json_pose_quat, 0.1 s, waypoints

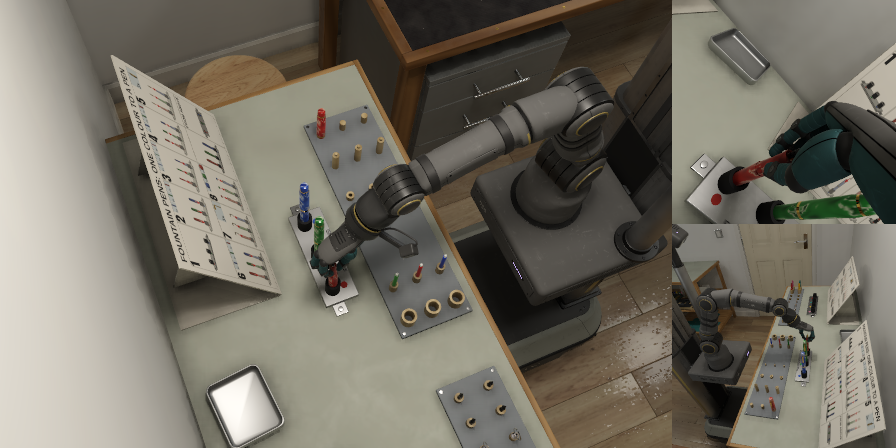R 562 47 968, 0 0 -100, 100 1 0, 5, tips 13 31 104, 18 49 105, 3 48 105. Base. Camera 776 476 2148, -19 -39 -90, -92 38 3
{"arm": {"position": [0.562, 0.047, 0.968], "rotation": [0.001, -0.705, -0.710, -0.001], "gripper": 0.005, "thumb": [0.013, 0.031, 0.104], "index": [0.018, 0.049, 0.105], "middle": [0.003, 0.048, 0.105]}, "base": [0.000, 0.000, 0.000]}

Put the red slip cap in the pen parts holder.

{"arm": {"position": [0.560, 0.046, 0.981], "rotation": [0.002, -0.705, -0.710, -0.002], "gripper": 0.000, "thumb": [0.013, 0.039, 0.101], "index": [0.018, 0.044, 0.103], "middle": [0.003, 0.045, 0.103]}, "base": [0.000, 0.001, 0.001]}
